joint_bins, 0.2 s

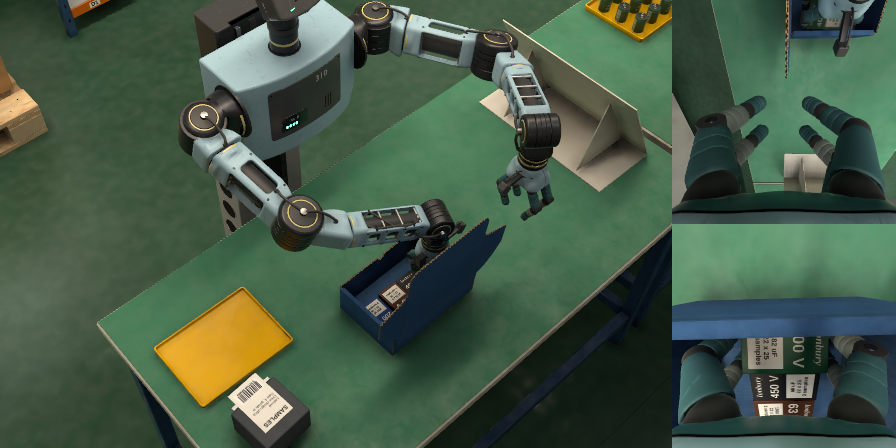R joints 71 -1 -97 64 77 -72 67, 469 79 824, 1 8 -100, 100 1 1, 76, tips 18 -46 131, 19 47 132, -19 47 131, -19 -46 131. L joints 87 36 -73 74 -96 104 -142, 564 217 1062, 0 0 -100, -100 0 0, 36, tips 19 26 131, 19 -26 131, -19 -26 131, -19 26 131. Torso joints 727. Base. Camera 1189 -815 2500, -47 39 -80, 65 76 -1

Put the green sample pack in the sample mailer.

127 131 130 131 129 130 127 141 128 128 128 128 128 128 128 128 128 128 128 128 128 128 128 128 128 128 128 82 128 128 128 128 128 128 128 128 128 128 128 128 128 128 128 128
